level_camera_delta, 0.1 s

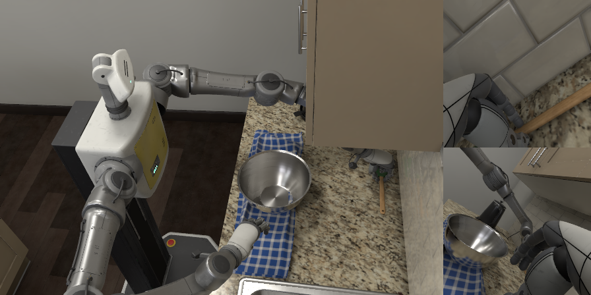R -56 1190 712, 27 88 39, 50 -47 72, 42, tips 14 22 134, 25 79 136, 6 80 135, -12 80 131. L 416 1391 1044, 8 100 -1, -98 8 15, 2, tips 16 -37 134, 17 -64 136, 7 -48 73, -11 -45 64. Camera 1409, -9 74 67, 99 13 0

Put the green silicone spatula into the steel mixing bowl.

R499500500500500500501t500500500i500499500m501500500r500500500 L484501503500500501498t500496498i500507498m500500500r500500500
